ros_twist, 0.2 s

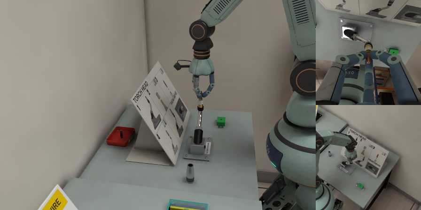R 307 -160 214, 0 0 -100, -56 -83 0, 6, tips 0 -11 147, 10 5 146, -9 7 146. Base. Camera 466 945 722, 1 -90 -44, -100 1 -4

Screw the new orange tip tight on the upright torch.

twist: {linear: {x: -0.001, y: 0.003, z: -0.002}, angular: {x: 0.00, y: 0.00, z: -2.25}}
gripper: {position: 0.000}
thumb: {thumb_x: 0.000, thumb_y: 0.000, thumb_z: 0.000}
index: {index_x: 0.000, index_y: 0.000, index_z: 0.000}
middle: {middle_x: 0.000, middle_y: 0.000, middle_z: 0.000}
cmd_vel: {linear: {x: 0.000, y: 0.000}, angular: {z: 0.00}}
